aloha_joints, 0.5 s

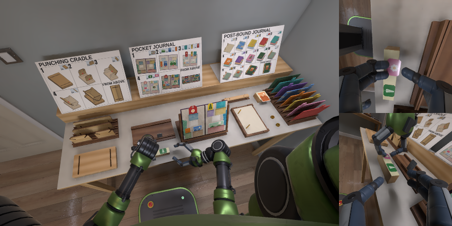R joints 21 -21 99 50 -108 -39, 347 -96 885, 50 81 -29, 81 -33 48, 50, tips 0 -34 145, 12 33 147, -12 33 146. L joints -37 -12 110 -24 -70 -137, 380 42 861, -6 0 -100, 100 6 -6, 23, tips 0 20 128, 12 -20 130, -12 -20 130. Torso joints 712. Base. Camera 99 -13 1704, 52 -9 -85, -18 -98 0
[-0.646, -0.211, 1.917, -0.426, -1.222, -2.389, 0.18, 0.000, 0.020, 0.128, 0.012, -0.020, 0.130, -0.012, -0.020, 0.130, 0.360, -0.372, 1.737, 0.879, -1.879, -0.684, 0.40, 0.000, -0.034, 0.145, 0.012, 0.033, 0.147, -0.012, 0.033, 0.146, 0.712, 0.000, 0.000, 0.000]

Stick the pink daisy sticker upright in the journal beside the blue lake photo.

[-0.660, -0.223, 1.931, -0.432, -1.228, -2.376, 0.16, 0.000, 0.020, 0.130, 0.012, -0.019, 0.131, -0.012, -0.018, 0.131, 0.360, -0.372, 1.736, 0.879, -1.879, -0.685, 0.40, 0.000, -0.035, 0.145, 0.012, 0.033, 0.147, -0.012, 0.033, 0.146, 0.712, 0.000, 0.000, 0.000]
